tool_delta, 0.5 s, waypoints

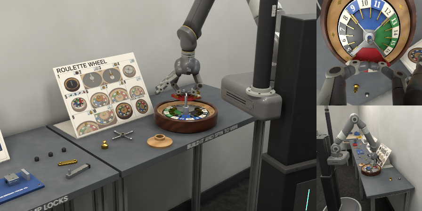R 124 595 1754, -3 100 6, -100 -3 5, 0, tips 0 -12 158, 30 126 155, 0 7 160, -30 126 155. Base. Camera 701, 0 35 94, 100 0 0

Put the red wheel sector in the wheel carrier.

R503499548501496500500t500514491i500500500m500479486r500502498 B499500500
